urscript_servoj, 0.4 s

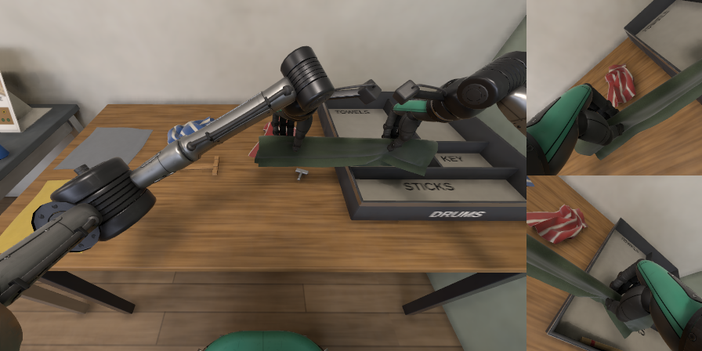R joints 38 61 -22 115 52 -82 33, 513 -302 213, 0 0 -100, 100 -1 0, 2, tips 16 37 123, 21 54 125, 4 54 124, -12 57 121, -27 55 109. L joints 68 6 -61 93 26 -100 62, 516 -76 214, 0 0 -100, -100 1 0, 0, tips 16 -35 124, 22 -50 126, 4 -47 124, -12 -51 121, -27 -51 110. Torso joints 282. Base. Head 0 43. Camera 120 1 536, 67 0 -74, 0 -100 0
servoj([0.6706, 1.0590, -0.3891, 2.0005, 0.9070, -1.4259, 0.5787]) # right
rq_move(250) # right
set_thumb([0.016, 0.037, 0.123]) # right
set_index([0.021, 0.054, 0.125]) # right
set_middle([0.004, 0.054, 0.124]) # right
set_ring([-0.012, 0.057, 0.121]) # right
set_little([-0.027, 0.055, 0.109]) # right
servoj([1.1922, 0.1016, -1.0641, 1.6271, 0.4580, -1.7487, 1.0867]) # left
rq_move(255) # left
set_thumb([0.016, -0.035, 0.124]) # left
set_index([0.022, -0.050, 0.126]) # left
set_middle([0.004, -0.047, 0.124]) # left
set_ring([-0.012, -0.051, 0.121]) # left
set_little([-0.027, -0.051, 0.110]) # left
set_torso([0.282])
set_base([0.000, 0.000, 0.0000])
set_head([-0.0010, 0.7491])

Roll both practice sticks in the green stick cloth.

servoj([0.6719, 1.0574, -0.3892, 1.9993, 0.9070, -1.4273, 0.5809]) # right
rq_move(255) # right
set_thumb([0.016, 0.043, 0.121]) # right
set_index([0.021, 0.049, 0.123]) # right
set_ring([-0.012, 0.056, 0.121]) # right
set_little([-0.027, 0.054, 0.109]) # right
set_thumb([0.016, -0.047, 0.121]) # left
set_index([0.021, -0.043, 0.123]) # left
set_middle([0.004, -0.047, 0.123]) # left
set_ring([-0.012, -0.050, 0.121]) # left
set_little([-0.028, -0.049, 0.110]) # left
set_base([0.000, 0.009, -0.0008])
